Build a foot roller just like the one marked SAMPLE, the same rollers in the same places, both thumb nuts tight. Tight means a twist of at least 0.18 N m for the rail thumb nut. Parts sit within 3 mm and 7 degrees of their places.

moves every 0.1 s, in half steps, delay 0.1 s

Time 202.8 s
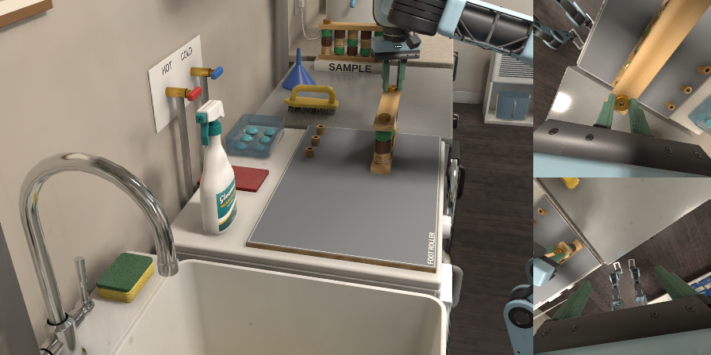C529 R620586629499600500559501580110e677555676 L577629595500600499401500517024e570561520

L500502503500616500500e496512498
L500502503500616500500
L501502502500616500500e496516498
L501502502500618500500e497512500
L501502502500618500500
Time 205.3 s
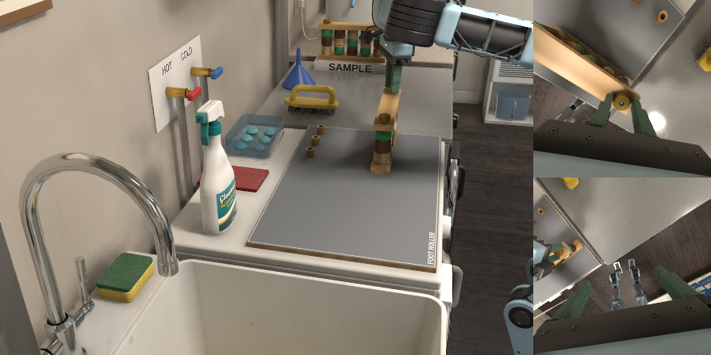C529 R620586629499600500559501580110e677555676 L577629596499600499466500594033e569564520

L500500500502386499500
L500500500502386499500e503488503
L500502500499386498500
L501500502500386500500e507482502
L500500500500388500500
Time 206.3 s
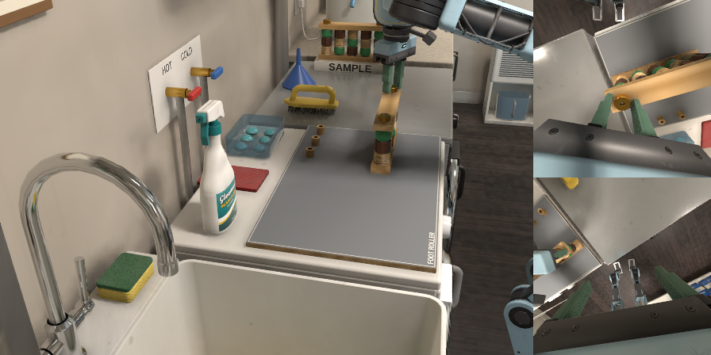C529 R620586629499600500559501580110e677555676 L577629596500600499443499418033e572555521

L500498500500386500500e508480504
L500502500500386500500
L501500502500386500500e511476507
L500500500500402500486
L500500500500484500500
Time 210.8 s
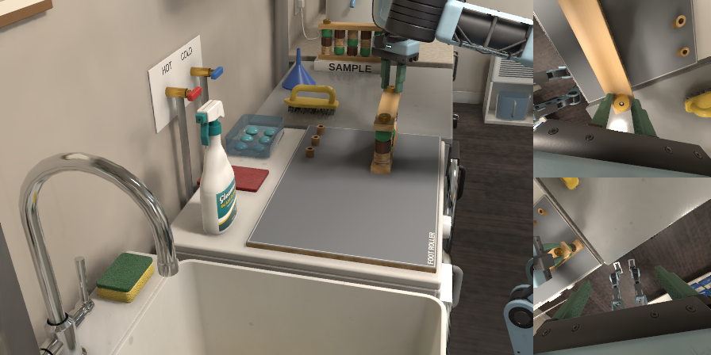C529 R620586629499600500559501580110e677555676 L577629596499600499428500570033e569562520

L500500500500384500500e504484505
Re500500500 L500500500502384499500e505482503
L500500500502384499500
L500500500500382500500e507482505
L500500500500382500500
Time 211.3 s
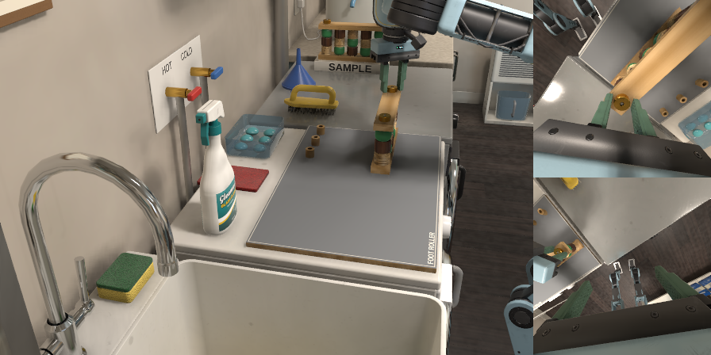C529 R620586629499600500559501580110e677555676 L577629596500600499410499456033e571558521

L501498502502382499500e506484501
L501498502502384499500
L500500500499384498500e508480504
L500502500500384500500
L500500500500382500500e511476507
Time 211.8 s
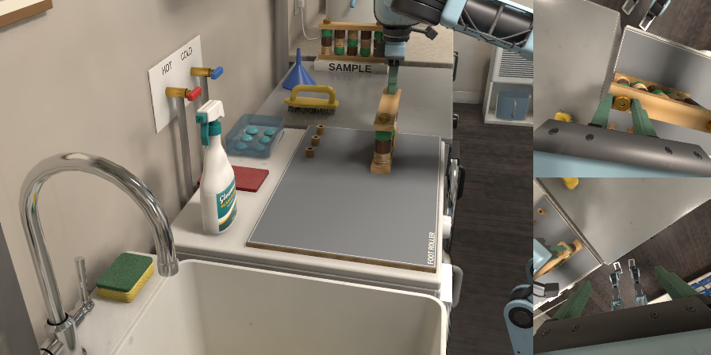C529 R620586629499600500559501580110e676556676 L577629596500600499501499400033e573553522

L500498500500394500486
L500500500500472500500
L500502500500564500500e493514495
L499502498500608500500
L498502501500618500500e491522495
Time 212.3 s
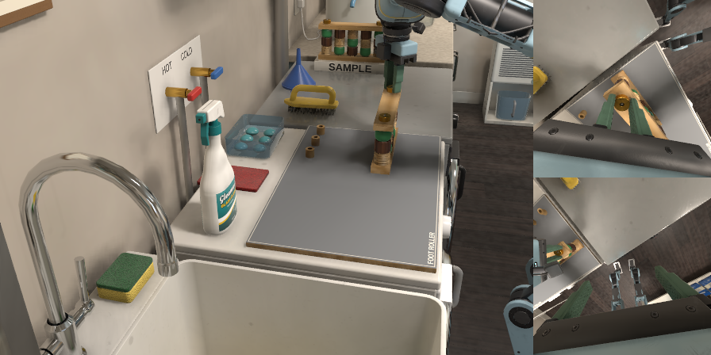C529 R620586629499600500559501580110e677556676 L577629596500600499522499403024e573553522

L498502501500620500494
L498502501500620500500e493518498
L498502501500618500500
L498502501500616500500e495514497
L498502501500618500500
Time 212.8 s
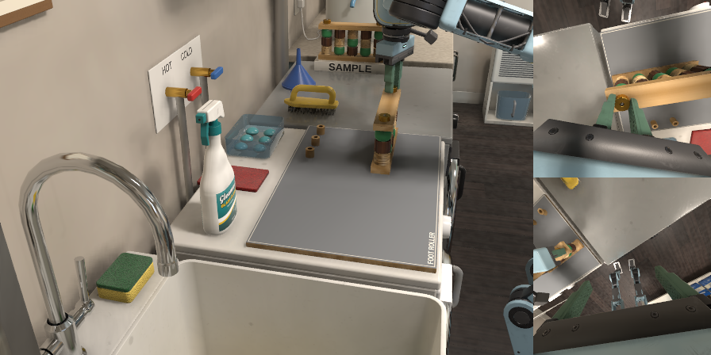C529 R620586629499600500559501580110e677555676 L577629596500600499421500438024e571558521

L500502503500616500500
L500502503500618500500e496514498
L500502503501618502500
L500502503501616502500
L500502503500618500500e496514498
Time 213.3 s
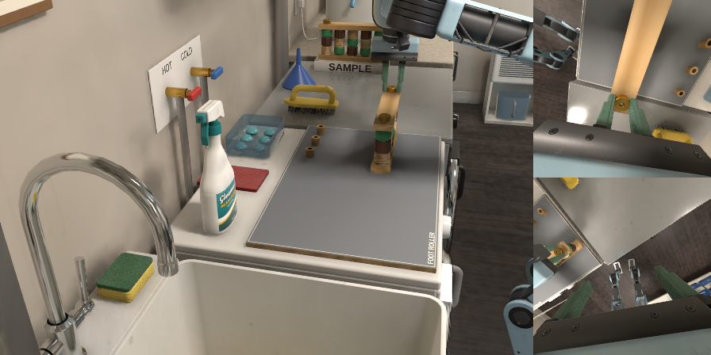C529 R620586629499600500559501580110e677556676 L577629595500600499410500543024e569563520

L500502503500620500500
L501502502500618500500e497512500
L501502502500618500500
L501502502500618500500e497512500
L501502502500618500500
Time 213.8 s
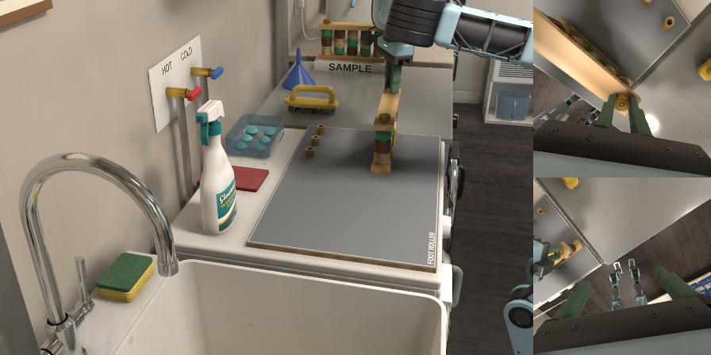C529 R620586629499600500559501580110e677556676 L577629596499600499501501600024e568566520

L500502500500616500500e497510497
L502502499500616500500
L502502499500616500500e497512497
L500502500500616500500
L500502500500612500500e499506498
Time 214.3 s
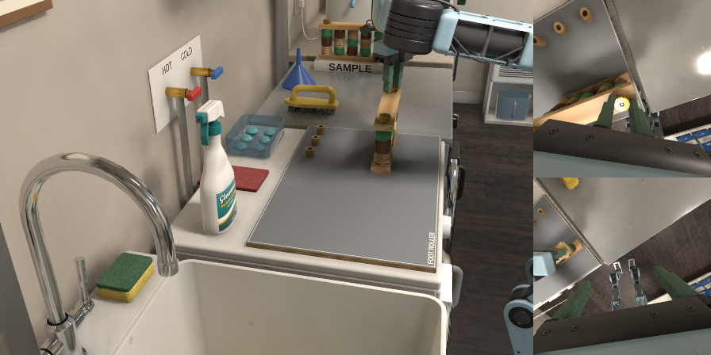C529 R620586629499600500559501580110e677555676 L577629596499600499590501544024e568569520

L499502498500574500500
L499502498500528500500
hold
L499502498500500500500
hold
L499502498500496500515
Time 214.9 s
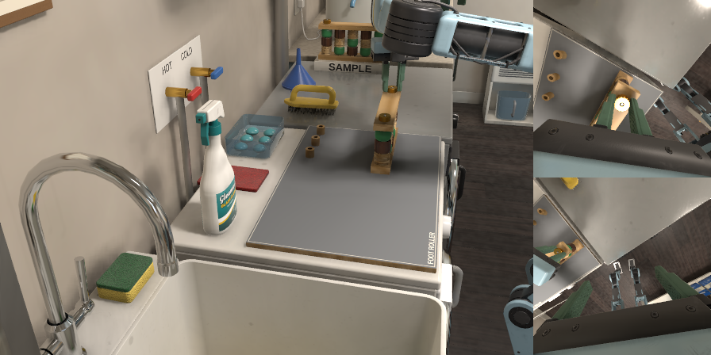C529 R620586629499600500559501580110e677556676 L577629596500600500600500501024e568569520

L499502498500460500509
L500500500500412500500e502490499
L500500500500388500500
L500500500500384500500
L500500500500384500500e503486500
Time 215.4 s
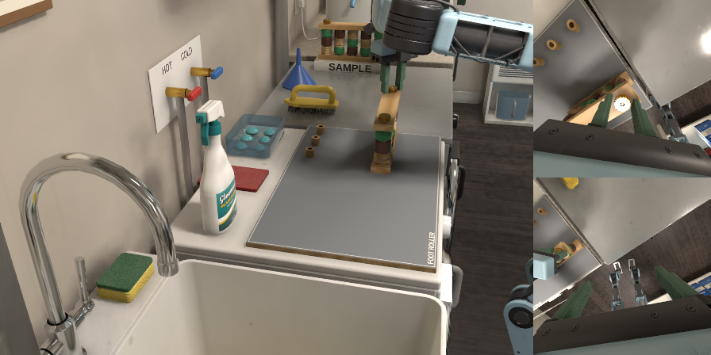C529 R620586629499600500559501580110e677556676 L577630596500600499585501553033e568568520

L500500500500382500500
L500498500500382500500
L500500500500384500500e503490503
L500500500500384500500
L501500502500382500500e504482502
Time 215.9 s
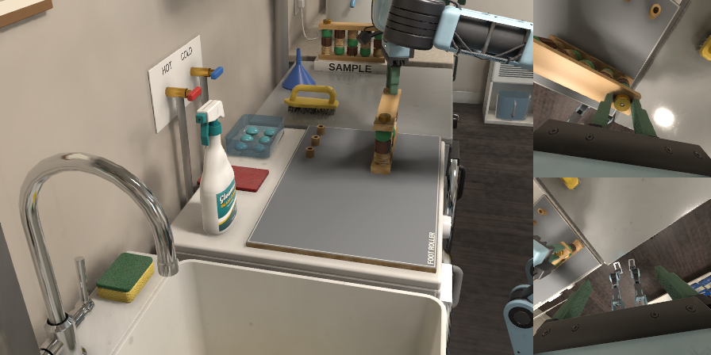C529 R620586629499600500559501580110e677556676 L577630596499600499479501598033e569565520

L500500500500382500500
L500498500500384500500
L500500500500384500500e503486503
L500502500500384500500
L500500500500384500500e506484501
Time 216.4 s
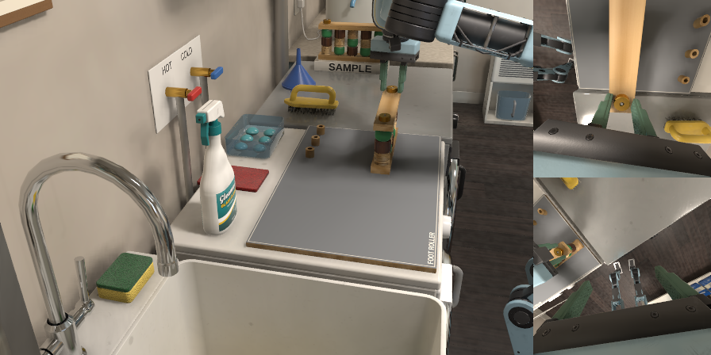C529 R620586629499600500559501580110e677556676 L577630596499600499406500534033e569562520

L500500500502382499500
L500498500500384500500e507482505
L502502499500384500500
L501500502500382500500e507480502
L500498500502384499500
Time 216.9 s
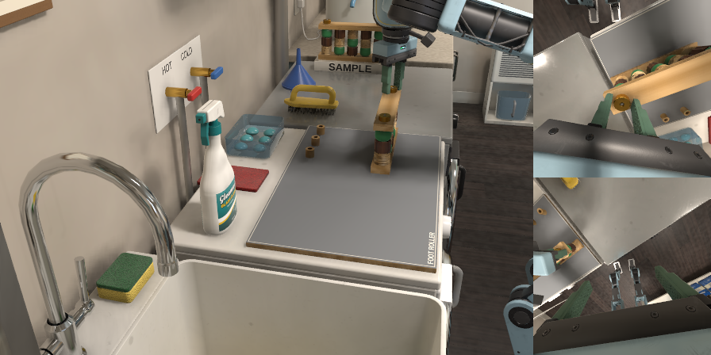C529 R620586629499600500559501580110e677555676 L577630596499600499437499423033e571556521

L500500500500382500500e507482502
L500502500500382500500
L498498501500384500500e509478505
L500498500502392499486
L500500500500462500500
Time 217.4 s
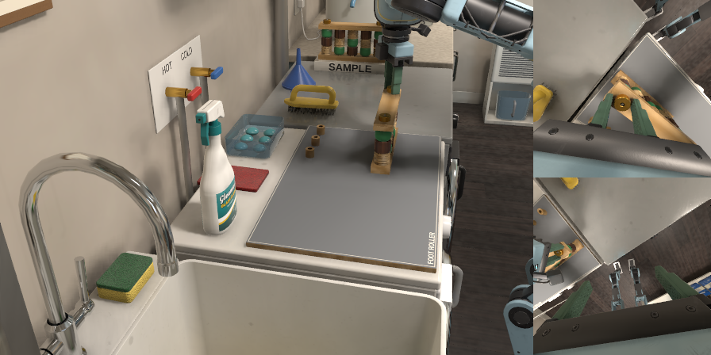C529 R620586629499600500559501580110e677555676 L577629596500600499542499409033e573551522

L502502499500558500500e496510498
L500502500500606500500
L500502500500616500500e492520496
L500502500500618500493
L500502500500618500500e493518498
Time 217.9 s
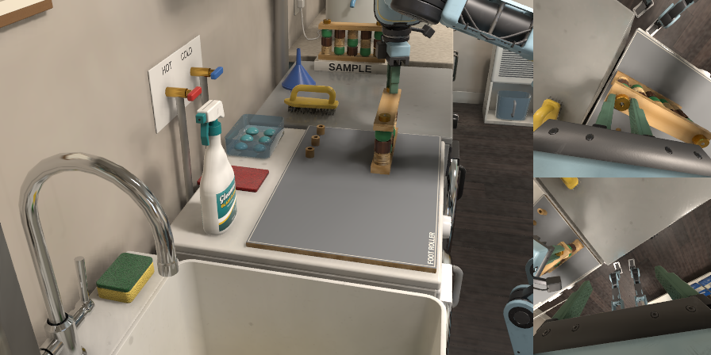C529 R620586629499600500559501580110e676556676 L577629596500600499479499402025e572556521

L500502500500616500504
L500502500500616500500e495514497
L500502500500616500500
L498502501500616500500
L498502501500616500500e496516498
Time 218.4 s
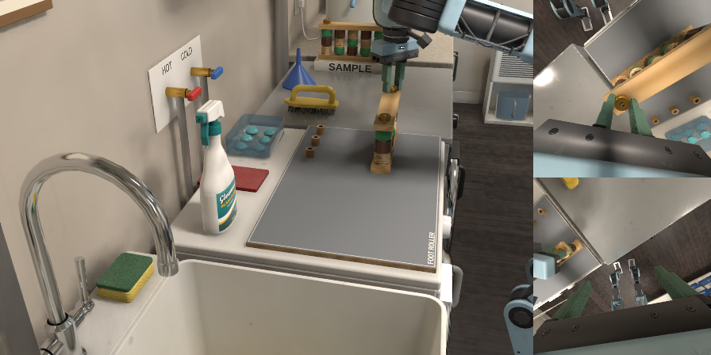C529 R620586629499600500559501580110e677555676 L577630596500600499403500477025e570560520

L500502500500616500500
L500502500500618500500e496512495
L500502500500616500500
L500502500500618500500e497510500
L500502500500618500500
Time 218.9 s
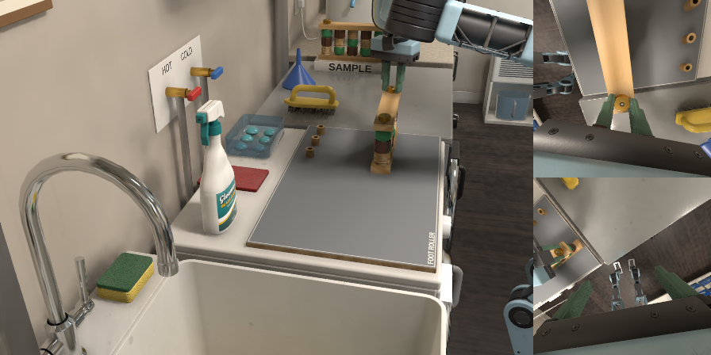C529 R620586629499600500559501580110e677556676 L577630596500600499436501577025e569564520

L500502500501618502500
L500502500500618500500e497510497
L500502500500618500500
L500502500500616500500
L500502500500616500500e498508501
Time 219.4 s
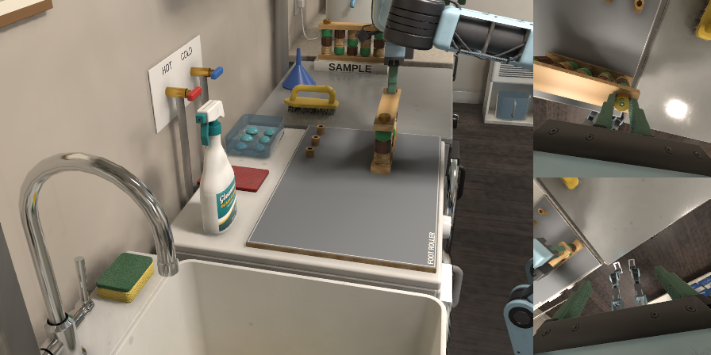C529 R620586629499600500559501580110e677556676 L577630596499600499542501591025e568568520

L500502500500616500500
L500502500500614500500
L500502500500612500500e499506498
L500502500500578500500
L500502500500532500500
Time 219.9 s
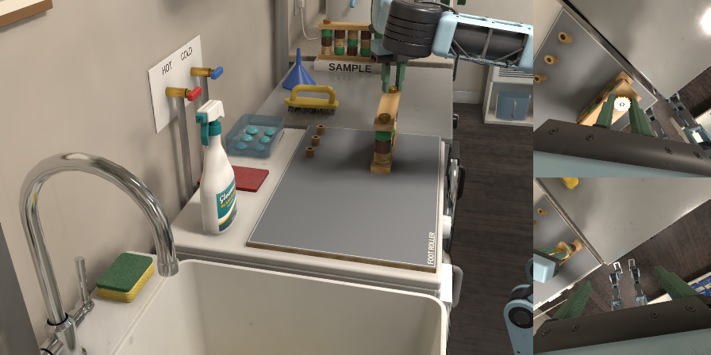C529 R620586629499600500559501580110e677556676 L577630596500600499600500508025e568569519

hold
hold
L500502500500450500515
L500502500500402500509
L500502500500384500500e502490499
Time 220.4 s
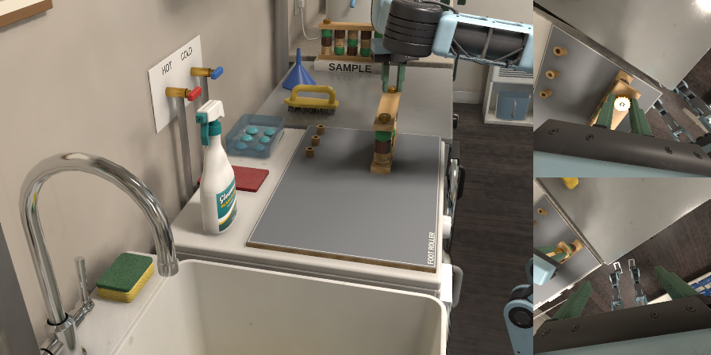C529 R620586629499600500559501580110e677556676 L577630596500600499597500525033e568570520

L500500500500382500500
L500498500500382500500e503486500
L500500500500384500500
L498498501500386500500e503486500
L500500500500384500500
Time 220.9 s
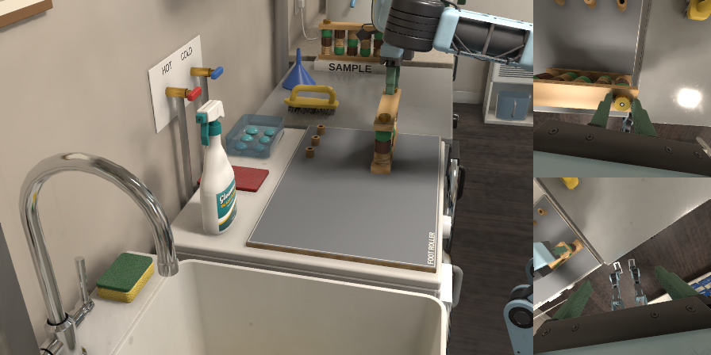C529 R620586629499600500559501580110e677556676 L577630596500600499520501598034e568566520

L500500500500384500500e504486505
L500500500500384500500
L500500500500382500500
L500502500500384500500e503488500
L500500500500386500500
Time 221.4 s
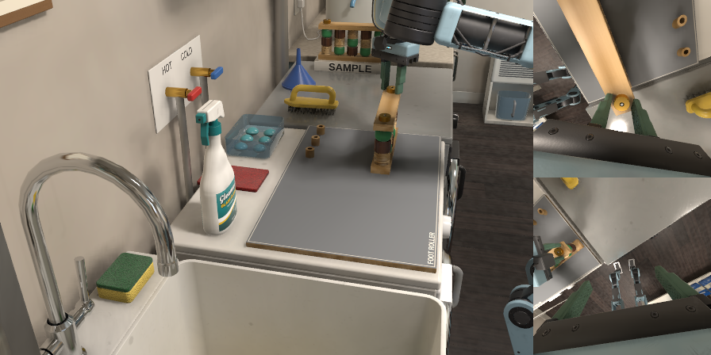C529 R620586629499600500559501580110e677555676 L577630596499600499421500561034e569563520

L501498502500386500500e503484503
L500500500500384500500
Re500500500 L500500500502382499500e506482501
L500500500502384499500
L500500500500384500500e507482505
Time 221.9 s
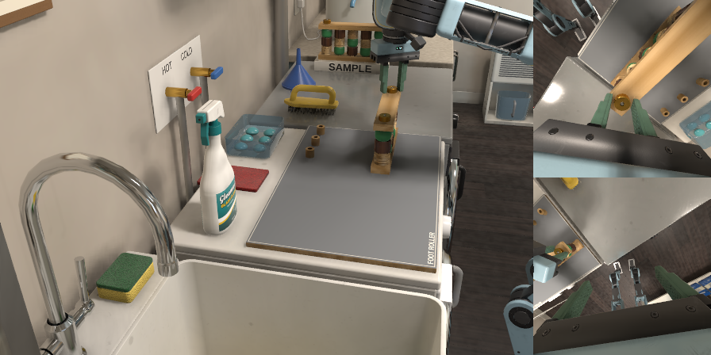C529 R620586629499600500559501580110e677555676 L577630596500600499410499456034e570559521

L500500500500386500500
L500500500500384500500e506484501
L500498500500384500500
L502500499502382499500e508480504
L500500500502384499500
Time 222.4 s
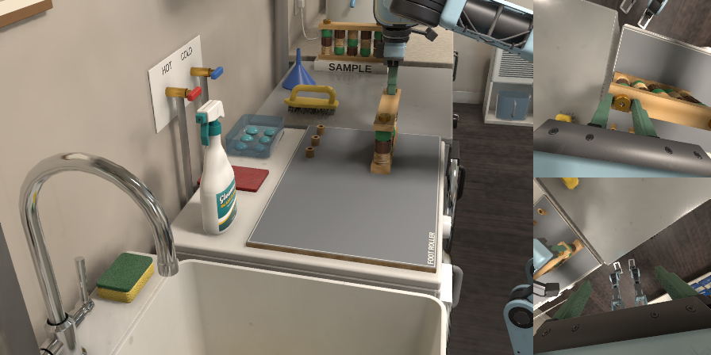C529 R620586629499600500559501580110e677556676 L577630596499600499487499401034e572555522

L500500500500384500500e509478505
L500500500500386500500
L501500502500402500482e511478507
L500502500500482500500
L500500500500570500500
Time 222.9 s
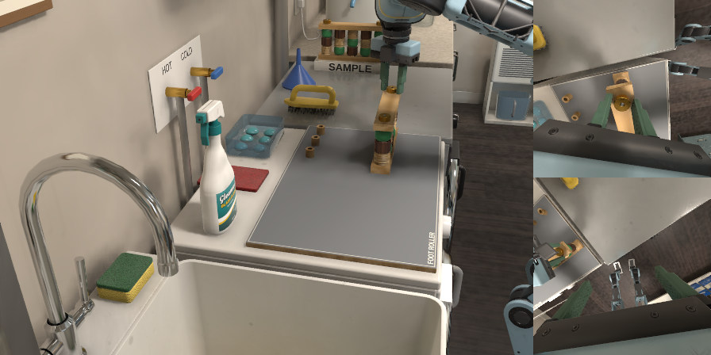C529 R620586629499600500559501580110e677556676 L577630596500600499581500441025e574550523

L500500500500610500500e489522493
L500500500500618500500
L500500500500618500500e492518493
L500500500500616500500
L498500501500616500500e493516495
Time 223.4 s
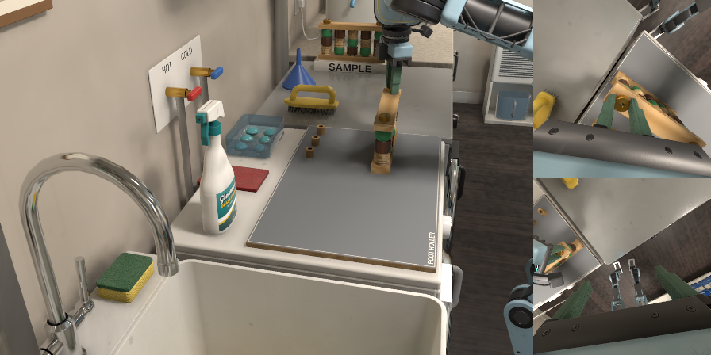C529 R620586629499600500559501580110e676556676 L577630596500600499491499400024e572556521

L498500501500618500500
L498500501500616500500e495514497
L500500500500618500500
L500500500500616500500
L501500502500616500500e494516499
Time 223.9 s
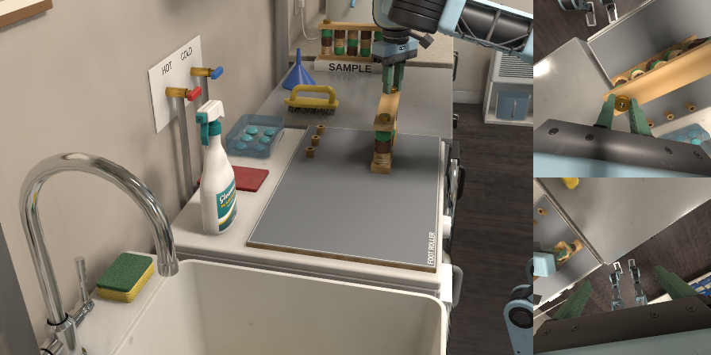C529 R620586629499600500559501580110e677555676 L577630596500600499406500465024e570561520

L501500502500616500500
L501500502500618500500e497510500
L501500502500616500500
L501500502500608500500
L501500502500568500500e499504498
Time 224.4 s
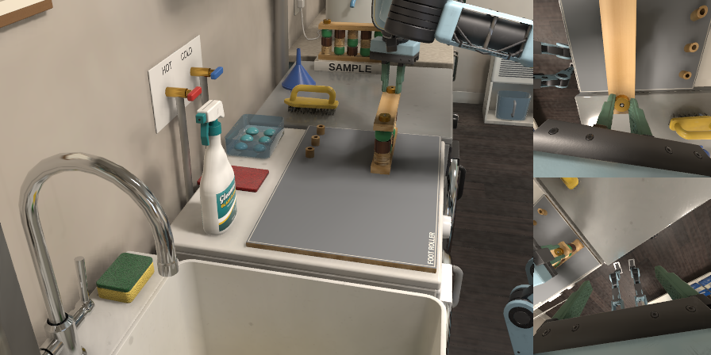C529 R620586629499600500559501580110e677555676 L577630596500600499427500568024e569565520

L501500502500524500500
hold
hold
L501500502500532500500
L501500502500562500500
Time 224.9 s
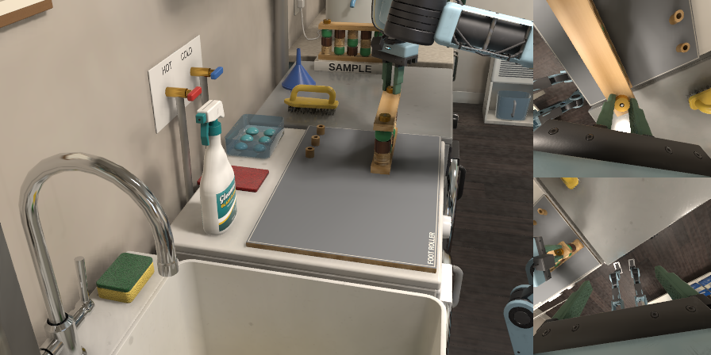C529 R620586629499600500559501580110e677555676 L577630596500600499445501583024e569564520

L501500502500570500500
L501500502500574500500e499504498
L503500500500574500500
L503500500500572500500
L500500500500574500500e499506498
